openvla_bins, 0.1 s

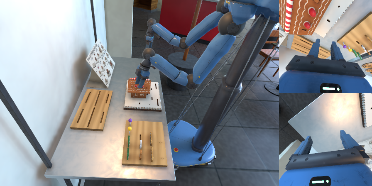R 85 -412 1470, -7 76 65, -33 59 -73, 94. L -4 -58 1081, -27 78 56, 41 62 -67, 38. Base. Camera 872, 7 -76 -65

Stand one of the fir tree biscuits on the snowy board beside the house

128 128 128 128 128 128 255 125 141 115 127 119 119 104 128 128 128
